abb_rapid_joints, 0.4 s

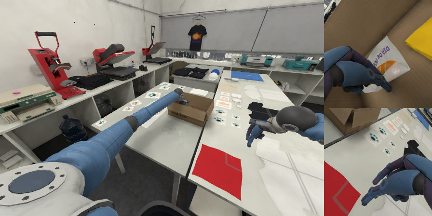R joints 86 54 -84 125 -119 77 -109, 619 -160 202, -9 9 -99, 99 9 -8, 17, tips 17 18 144, 15 67 142, 6 33 80, -9 31 70. L joints 58 29 -45 66 42 -68 18, 965 314 35, -5 1 -100, -100 8 5, 0, tips 16 -30 144, 15 -47 142, 6 -37 74, -9 -33 62. Torso joints 420. Camera 81 43 648, 73 41 -54, 49 -87 -1
T_ROB_R: MoveAbsJ [86.0,53.7,-84.1,125.4,-119.3,76.5,-108.9], vmax, fine, tool0;
T_ROB_R: g_MoveTo 16.7;
T_ROB_R: Set_thumb [16.9,18.4,144.5];
T_ROB_R: Set_index [15.1,66.8,142.1];
T_ROB_R: Set_middle [6.3,33.4,80.3];
T_ROB_R: Set_ring [-8.7,31.1,70.4];
T_ROB_L: MoveAbsJ [58.2,29.4,-44.6,65.6,42.4,-68.0,17.9], vmax, fine, tool0;
T_ROB_L: g_MoveTo 0.0;
T_ROB_L: Set_thumb [16.5,-30.2,144.4];
T_ROB_L: Set_index [15.1,-46.9,141.8];
T_ROB_L: Set_middle [6.4,-37.0,74.4];
T_ROB_L: Set_ring [-8.6,-33.2,62.5];
Set_torso [419.5];

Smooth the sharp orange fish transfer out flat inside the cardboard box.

T_ROB_R: g_MoveTo 18.4;
T_ROB_R: Set_thumb [15.0,15.7,143.9];
T_ROB_R: Set_index [15.0,66.7,142.7];
T_ROB_R: Set_middle [6.6,34.7,80.8];
T_ROB_R: Set_ring [-8.7,31.1,70.5];
T_ROB_L: MoveAbsJ [59.3,28.9,-45.3,64.3,45.0,-75.0,16.8], vmax, fine, tool0;
T_ROB_L: g_MoveTo 14.9;
T_ROB_L: Set_thumb [14.5,-19.6,144.3];
T_ROB_L: Set_index [14.4,-63.0,142.0];
T_ROB_L: Set_middle [6.2,-35.4,78.6];
T_ROB_L: Set_ring [-8.6,-31.8,70.9];
